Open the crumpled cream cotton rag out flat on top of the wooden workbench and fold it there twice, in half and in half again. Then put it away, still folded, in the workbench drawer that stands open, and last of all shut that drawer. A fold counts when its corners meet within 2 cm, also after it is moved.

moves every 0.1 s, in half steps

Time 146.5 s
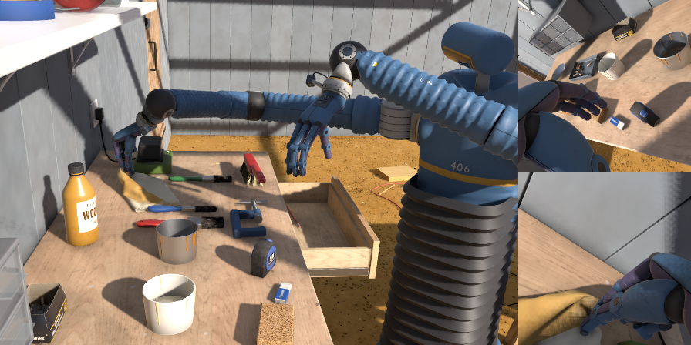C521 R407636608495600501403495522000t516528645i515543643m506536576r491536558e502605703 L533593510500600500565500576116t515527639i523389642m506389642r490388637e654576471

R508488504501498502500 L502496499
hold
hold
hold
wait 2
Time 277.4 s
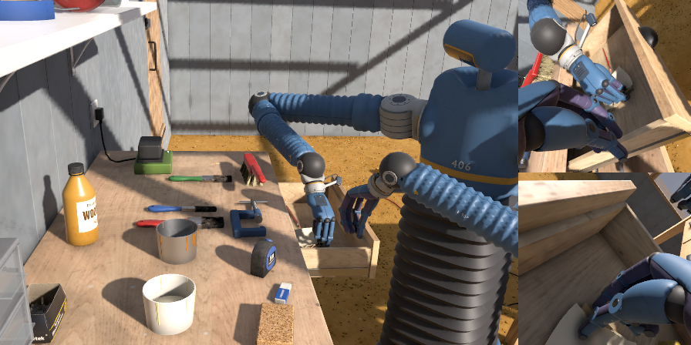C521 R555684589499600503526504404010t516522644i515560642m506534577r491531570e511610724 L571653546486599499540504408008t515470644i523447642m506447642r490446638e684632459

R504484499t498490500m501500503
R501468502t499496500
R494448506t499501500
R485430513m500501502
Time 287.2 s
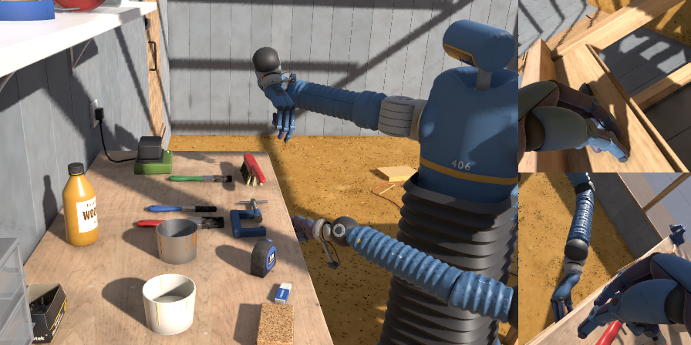C521 R523609617500600500542500409010t517524644i515564642m506535581r491531570e529598749 L515682584405530492508500400008t515470644i523447642m506448641r490447637e660668486

L482494495
L482494495
hold
Lr499490506
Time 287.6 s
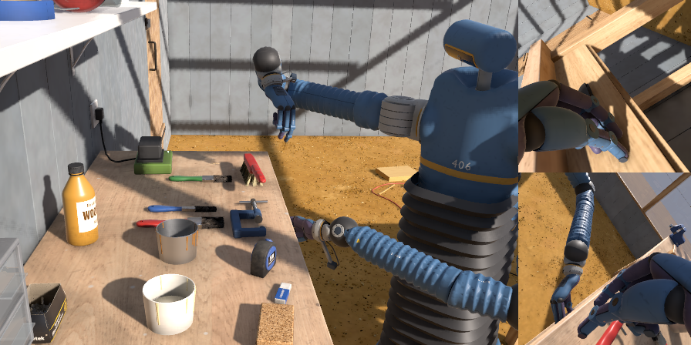C521 R523609617500600500542500409010t517524644i515564642m506535581r491531570e529598749 L515682584405530493508500400007t515470644i523447642m506449641r490448636e660668487

L486494494t500502500i500498500m500494502r499487506
L503492495t500507500i500494500m500490503r499483506
L526488496t500512500i500491500m500486502r499479505
L566484502i500491500m500488501r499478503
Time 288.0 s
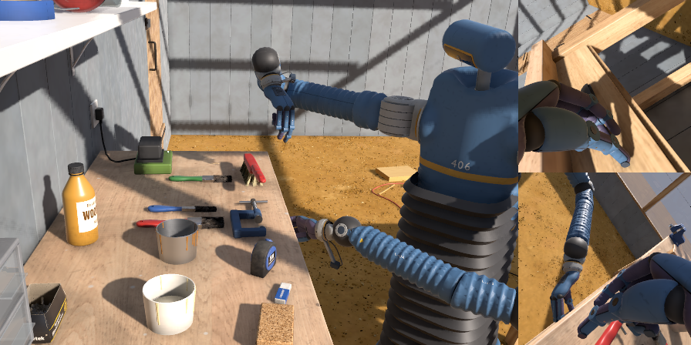C521 R523610617500600500542500409010t517524644i515564642m506535581r491531570e529598749 L519681583405530492508500400024t515478644i523440642m506437643r489430641e662669486

L600482503t500506500m500496499r500494499
R506494500 L614480501t500502500r501506497
L609480500m500502499r501510497
L587484501
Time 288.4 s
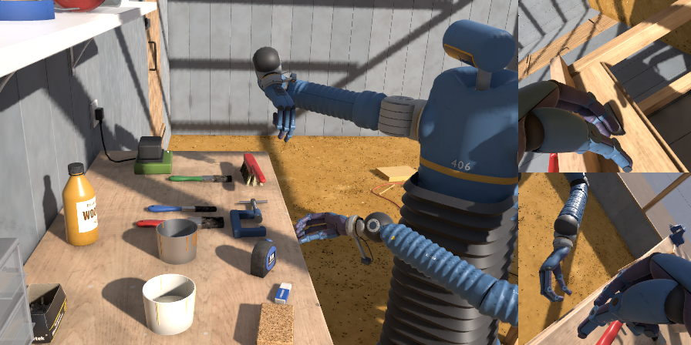C521 R523609617500600500542500409010t517524644i515564642m506535581r491531570e529598749 L541678583405531492509500400031t515481644i523436642m506435642r490434638e678675482

L559488502m500501500
L530494503
hold
L502496499
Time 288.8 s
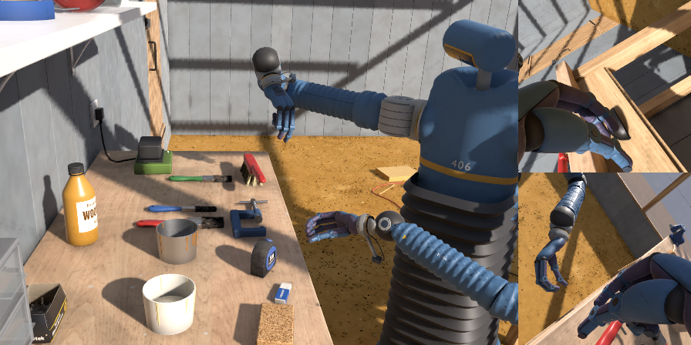C521 R523609617500600500542500409010t517524644i515564642m506535581r491531570e529598749 L547677584405531492509500400030t515481644i523436642m506436642r490435638e684676481

hold
hold
hold
hold
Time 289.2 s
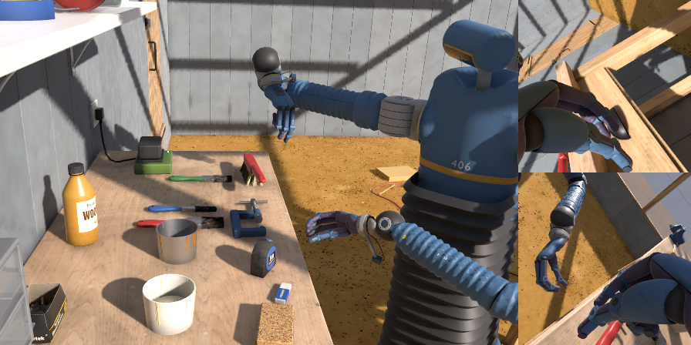C521 R523609617500600500542500409010t517524644i515564642m506535581r491531570e529598749 L547677584405531492509500400030t515481644i523436642m506436642r490435638e684676481

hold
hold
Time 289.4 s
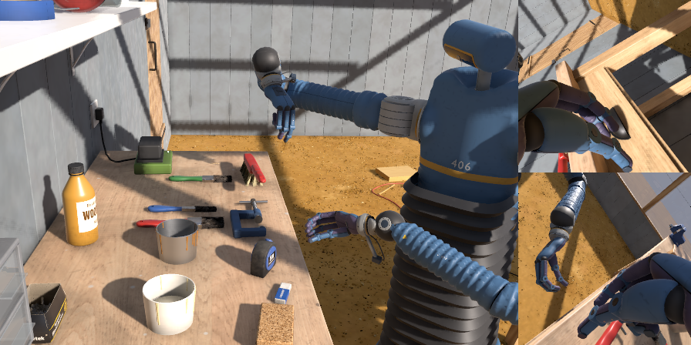C521 R523609617500600500542500409010t517524644i515564642m506535581r491531570e529598749 L547677584405531492509500400030t515481644i523436642m506436642r490435638e684676481

hold
R504496501
done
